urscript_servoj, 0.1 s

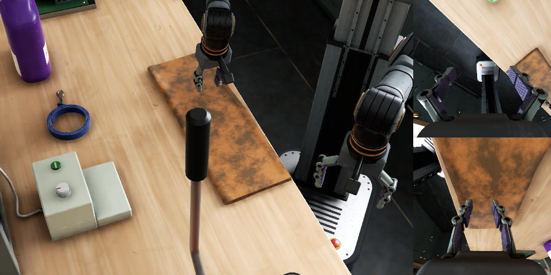R joints -23 42 126 34 -105 -22, 283 -337 58, -15 -13 -98, 70 -71 -1, 42. L joints 46 -17 69 -13 -116 7, 599 84 204, 0 0 -100, 0 -100 0, 106. Torso joints 883. Camera 1313 58 1103, -61 -23 -75, -39 92 3
servoj([-0.4060, 0.7341, 2.1973, 0.6012, -1.8413, -0.3856]) # right
rq_move(154) # right
servoj([0.8096, -0.3023, 1.1969, -0.2312, -2.0181, 0.1211]) # left
rq_move(0) # left
set_torso([0.883])

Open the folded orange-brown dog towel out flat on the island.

servoj([-0.3976, 0.3555, 2.2954, 0.3133, -1.9215, -0.5989]) # right
rq_move(171) # right
servoj([0.8098, -0.3024, 1.1957, -0.2306, -2.0168, 0.1216]) # left
